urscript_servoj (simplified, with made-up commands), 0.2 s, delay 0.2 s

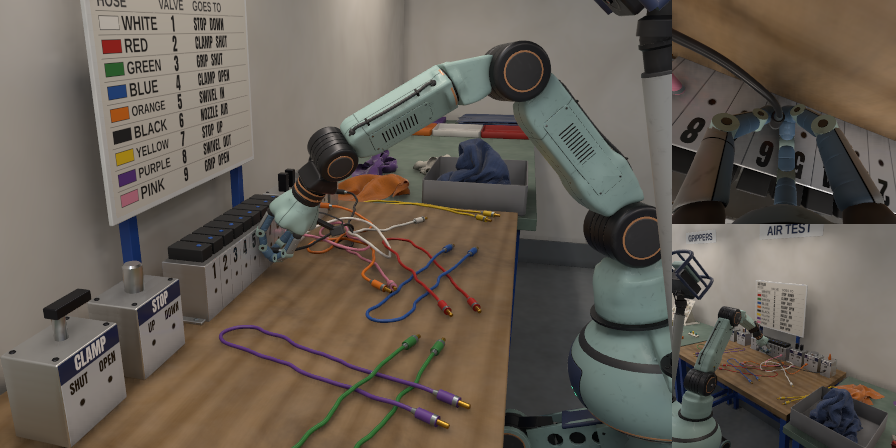R joints -22 20 87 -38 36 -32, 632 167 46, 56 -9 -82, 19 98 1, 6, tips 0 -19 147, 9 -4 146, 3 3 141. Torso joints 73. Base. Camera 180 1203 461, 28 -91 -30, -96 -29 -1
servoj([-0.3858, 0.3560, 1.5116, -0.6684, 0.6256, -0.5607])
rq_move(244)
set_thumb([0.000, -0.019, 0.147])
set_index([0.009, -0.004, 0.146])
set_middle([0.003, 0.003, 0.141])
set_torso([0.073])
set_base([0.000, 0.000, 0.0000])

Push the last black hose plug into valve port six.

servoj([-0.3820, 0.3744, 1.4723, -0.6450, 0.6408, -0.5944])
rq_move(227)
set_thumb([0.000, 0.005, 0.134])
set_index([-0.021, -0.012, 0.124])
set_middle([0.016, -0.009, 0.128])
set_base([0.000, 0.000, -0.0002])
